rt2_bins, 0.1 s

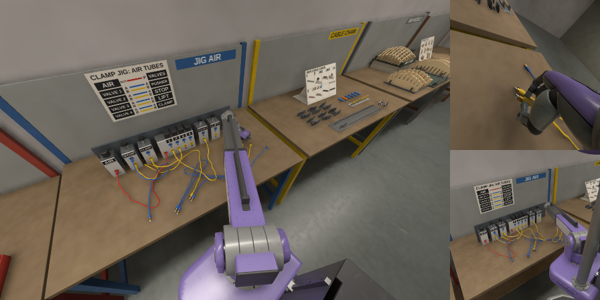R 556 -529 46, 4 -7 -100, -85 -53 1, 0, tips 18 36 104, 19 58 104, 7 31 74, -8 28 67, -17 31 58. Base. Camera 17 117 838, 51 -45 -73, -66 -75 0

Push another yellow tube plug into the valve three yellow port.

0 123 140 141 129 123 133 254 128 128 128 128 128 128 128 128 128 128 128 128 128 128 128 128 128 128
